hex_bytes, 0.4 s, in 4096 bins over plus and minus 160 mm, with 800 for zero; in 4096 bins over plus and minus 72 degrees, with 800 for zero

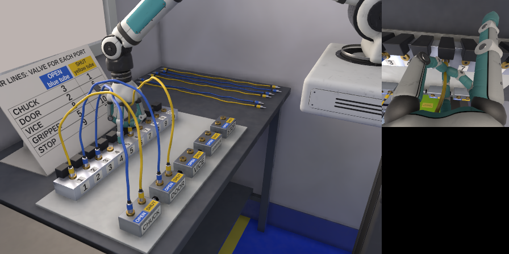R -196 506 944, 7 99 -9, 98 -5 21, 1, tips 0 -8 131, 98 -32 141, 6 5 131, -4 9 131, -89 -29 145. Base. Camera 1442, 0 47 88, 100 1 0

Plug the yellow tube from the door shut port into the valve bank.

7F67F9783800800800FFF800800800800800800800800800800800800800800800800800800
